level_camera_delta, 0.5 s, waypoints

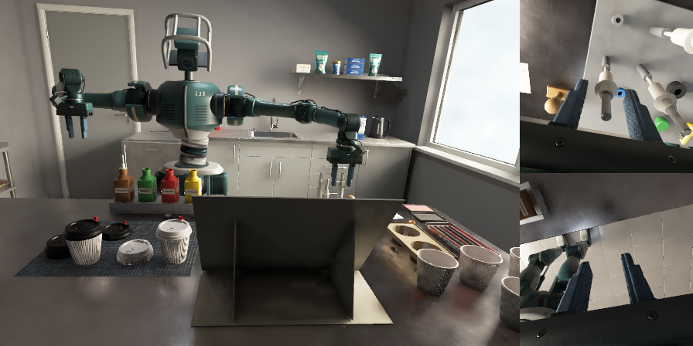R -682 205 1142, 0 100 0, -100 0 -7, 36. L 299 306 1007, 0 100 0, -100 0 -7, 44. Base. Camera 467, 1 27 96, 100 -5 0

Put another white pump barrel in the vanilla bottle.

R500500500500501500500 L500500500500501501456 B500500500
